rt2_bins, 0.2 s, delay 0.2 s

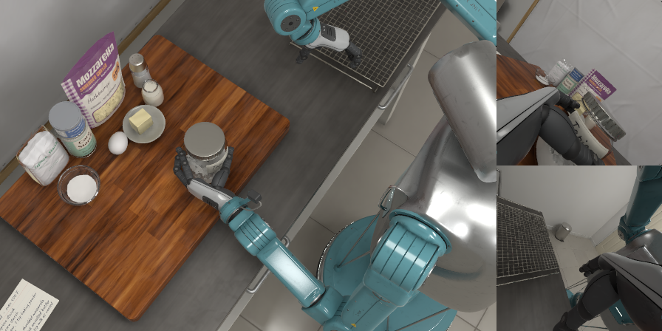R 427 -90 213, 0 0 -100, -81 -59 0, 96, tips 15 -12 123, 21 106 124, 4 106 125. L 539 223 128, 62 -78 -8, -78 -62 0, 95, tips 14 13 122, 21 -101 126, 3 -94 125. Camera 142 612 1395, 22 -31 -93, -81 -58 0

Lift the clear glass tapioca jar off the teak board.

0 128 127 128 128 127 55 0 128 128 128 128 128 128 128 128 128 115 92 128 128 128 112 43 128 128 128 128 128 128 128 128 128
